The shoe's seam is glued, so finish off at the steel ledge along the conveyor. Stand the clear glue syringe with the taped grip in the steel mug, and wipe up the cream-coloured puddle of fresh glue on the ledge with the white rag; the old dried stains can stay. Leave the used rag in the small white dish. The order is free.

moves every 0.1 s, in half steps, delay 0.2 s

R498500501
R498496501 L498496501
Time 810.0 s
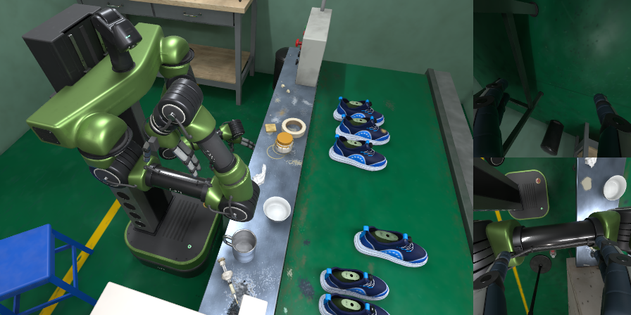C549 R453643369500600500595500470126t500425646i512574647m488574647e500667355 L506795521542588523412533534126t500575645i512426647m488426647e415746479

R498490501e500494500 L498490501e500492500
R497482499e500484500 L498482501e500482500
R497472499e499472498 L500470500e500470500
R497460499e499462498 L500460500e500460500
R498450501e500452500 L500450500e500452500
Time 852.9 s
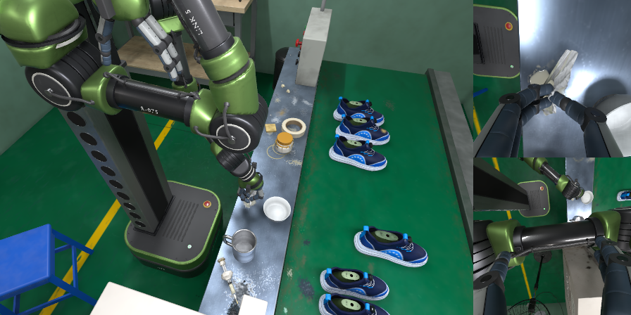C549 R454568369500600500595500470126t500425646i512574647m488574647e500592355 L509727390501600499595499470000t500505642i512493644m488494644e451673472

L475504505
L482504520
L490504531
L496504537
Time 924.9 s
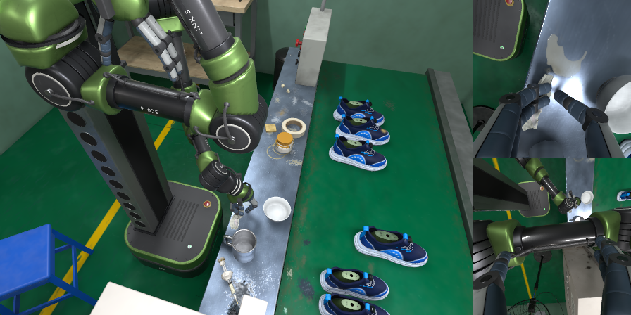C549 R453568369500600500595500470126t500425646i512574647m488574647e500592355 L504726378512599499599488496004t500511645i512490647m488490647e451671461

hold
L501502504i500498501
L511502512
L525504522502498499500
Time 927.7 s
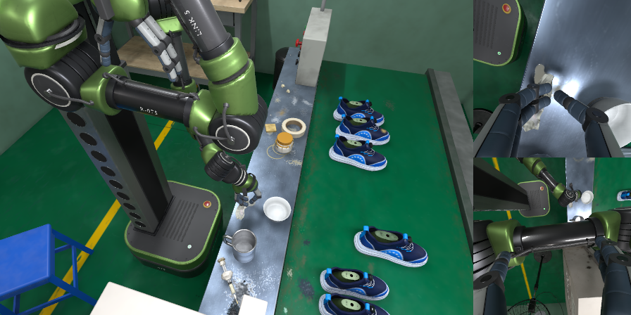C549 R453568369500600500595500470126t500425646i512574647m488574647e500592355 L509726392513599499599487496004t500511645i512490646m488490647e449674472

L508510572
L505508564
L494508538i500495502m500494502
L483508507
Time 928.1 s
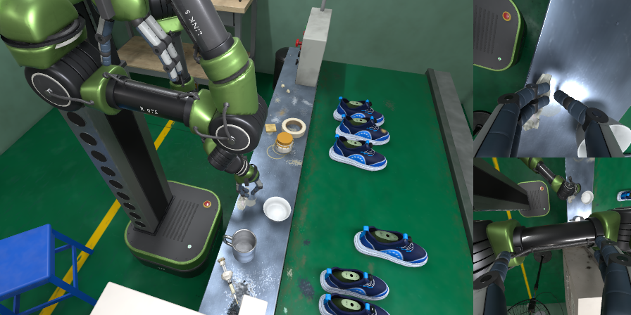C549 R453568369500600500595500470126t500425646i512574647m488574647e500592355 L511726401513599499599487496005t500511645i512488647m488489647e446675480

L474508476i500496502
L471510457m500494502
L470510445500500500500i500495502
L474508440i500495502
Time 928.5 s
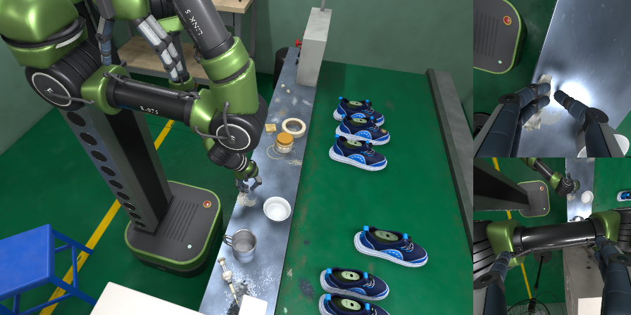C549 R454568369500600500596500470126t500425646i512574647m488574647e500592355 L509726402513599500599487496004t500511645i512489647m488490647e446675479

L477508438
L482508437
L491508443
L500508454
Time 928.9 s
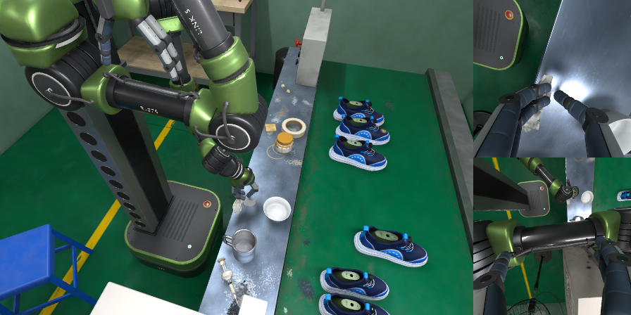C549 R453568369500600500595500470126t500425646i512574647m488574647e500592355 L506726393513599500599487496004t500511645i512490646m488491646e448674473

L518506469m500493502
L532504483
L543504495
L542504505i500497502
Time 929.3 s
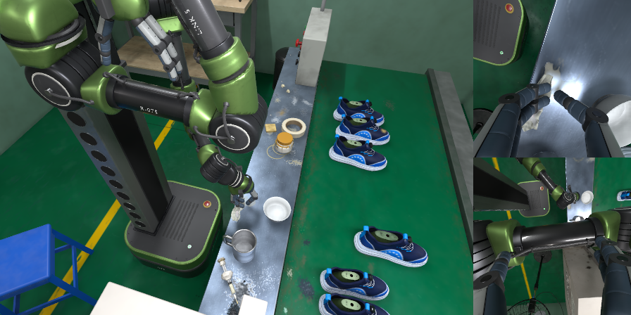C549 R453568369500600500595500470126t500425646i512574647m488574647e500592355 L506726386513599500599487496005t500511645i512489647m488488647e450673467

L526504516i500499501m500498501
L503504527i500500501m500500501
L481504532i500501500m500502500
L467506534i500501500
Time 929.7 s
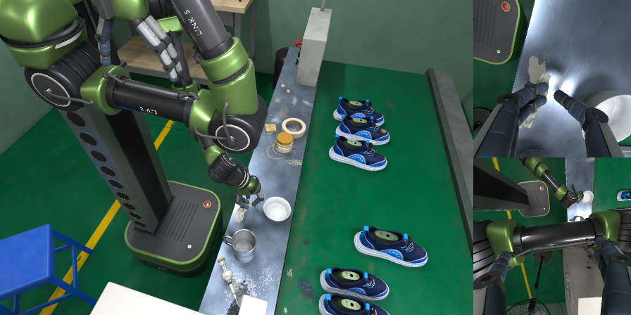C549 R453568368500600500595500470126t500425646i512574647m488574647e500592355 L511725386512599500599488496008t500511645i512486648m488485648e452672466

L460508534m500501500
L466508532i500499501m500500501
L489508527i500499501m500500501
L511508517
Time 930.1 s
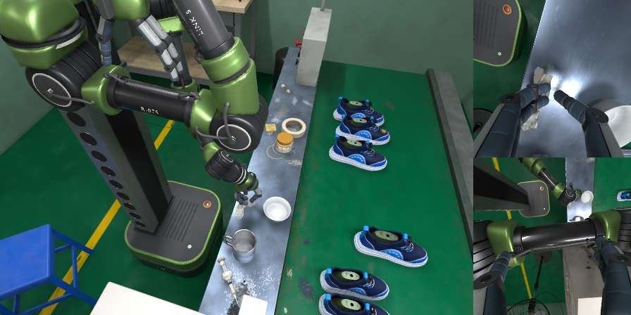C549 R454568369500600500596500470126t500425646i512574647m488574647e500592355 L507726391513599500599487497004t500511645i512491647m488490647e449674472

L531506503i500497501
L537506490i500496501m500497501
L523504473
L503504462
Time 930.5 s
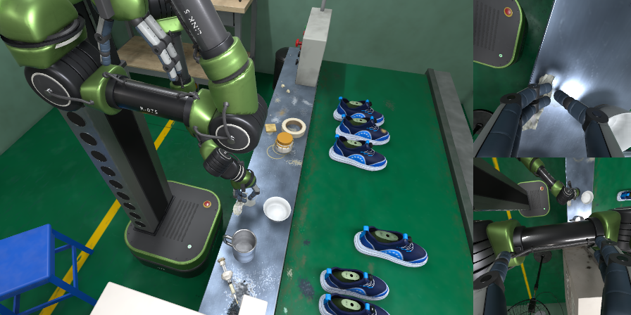C549 R453568369500600500595500470126t500425646i512574647m488574647e500592355 L509726393513599500599487496003t500511645i512491647m488491647e449674472

L483504454
L471506450
L466506450
L467508455m500496502
